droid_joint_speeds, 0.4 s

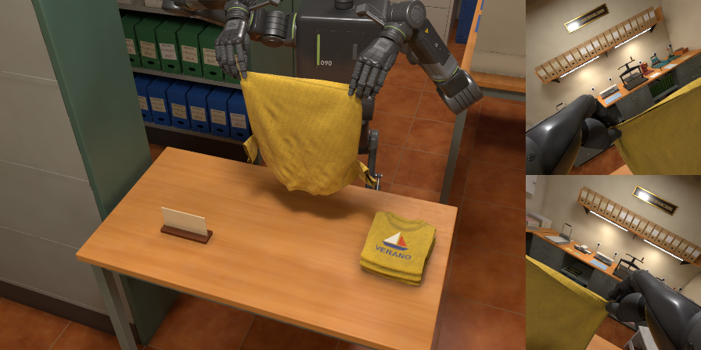R joints 140 56 -105 113 75 -65 71, 490 -204 546, 42 19 -89, 91 -9 41, 0, tips 16 42 125, 23 55 127, 3 47 126, -12 47 121, -28 49 109. L joints 85 25 -34 99 53 -90 39, 539 85 546, 33 -32 -89, -88 23 -41, 0, tips 16 -40 124, 22 -51 126, 3 -46 125, -13 -47 122, -27 -49 110. Torso joints 360. Base. Camera 1717 157 1260, -75 -20 -64, -22 98 -5

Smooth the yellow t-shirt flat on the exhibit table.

[-0.01, 0.00, 0.00, 0.00, 0.00, 0.01, 0.00, 1.00, 0.000, 0.000, 0.000, 0.000, 0.000, 0.000, 0.000, 0.000, 0.000, 0.000, 0.000, 0.000, 0.000, 0.000, 0.000, 0.00, -0.01, 0.00, -0.01, 0.00, 0.00, 0.00, 1.00, 0.000, 0.000, 0.000, 0.000, 0.000, 0.000, 0.000, 0.000, 0.000, 0.000, 0.000, 0.000, 0.000, 0.000, 0.000, 0.000, 0.000, 0.000, 0.000]
